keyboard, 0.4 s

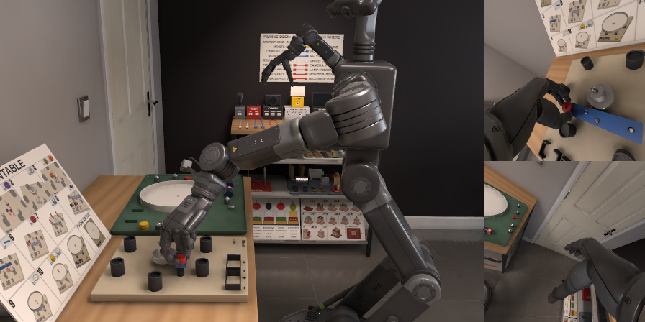R 150 170 1711, 0 100 0, -97 0 24, 96, tips 15 -12 123, 21 106 124, 4 106 125, -13 107 122, -28 104 102. L -131 454 806, 0 100 0, 72 0 70, 17, tips 15 -30 124, 25 -62 125, 6 -63 125, -10 -42 56, -22 -42 51. Base. Camera 524, 0 28 96, 100 -1 0

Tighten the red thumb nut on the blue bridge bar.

L> r1 e17 x15
